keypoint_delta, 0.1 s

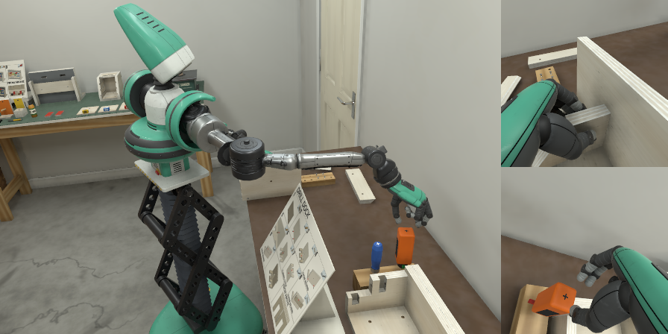R 384 704 922, 0 100 -4, 95 -1 -30, 35, tips 14 22 124, 23 72 126, 7 72 125, -10 40 66, -22 39 60. L 11 881 1539, 10 82 -56, -99 12 -1, 12, tips 15 -34 123, 18 -62 125, 3 -60 125, -12 -59 121, -28 -57 109. Base. Camera 971, -4 48 88, 100 8 0

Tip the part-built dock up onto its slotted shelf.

R499500500505499498497500501t500500500r500500501l500501500 L498503507514493494490495494t500463481i502524489m501512494r500503499l501500500 B500500500
